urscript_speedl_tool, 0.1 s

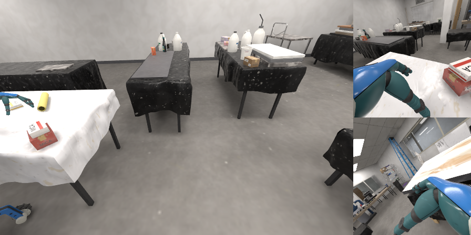R -791 187 128, 97 21 8, 8 0 -100, 96, tips 15 -12 123, 21 106 124, 4 106 125. L -1007 452 787, 42 84 -34, -64 1 -77, 96, tips 15 12 123, 21 -105 125, 4 -106 125. Base. Camera 1349, -3 58 81, 100 4 0

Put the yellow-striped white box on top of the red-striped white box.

speedl(in_tool([0.000, 0.000, 0.000, 0.00, 0.00, 0.00]), a=5) # right
rq_move(0) # right
set_thumb([0.000, 0.000, 0.000]) # right
set_index([0.000, 0.000, 0.000]) # right
set_middle([0.000, 0.000, 0.000]) # right
speedl(in_tool([-0.199, 0.021, -0.117, 0.00, 0.00, 0.00]), a=5) # left
rq_move(0) # left
set_thumb([0.000, 0.000, 0.000]) # left
set_index([0.000, 0.000, 0.000]) # left
set_middle([0.000, 0.000, 0.000]) # left
set_base([0.000, 0.000, 0.00])
